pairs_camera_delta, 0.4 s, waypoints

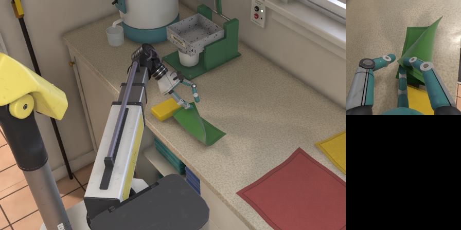R 64 -38 1748, 68 71 18, -72 69 5, 15, tips 0 -28 147, 8 4 146, -8 3 146. Camera 2114, -6 -74 -67

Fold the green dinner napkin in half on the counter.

position x=+9 y=-10 z=+6 rotation rx=+9.0 ry=+7.9 rz=-0.1 grip=-3 thumb thumb_x=+0 thumb_y=+0 thumb_z=+0 index index_x=-2 index_y=-1 index_z=-2 middle middle_x=+3 middle_y=+0 middle_z=-1
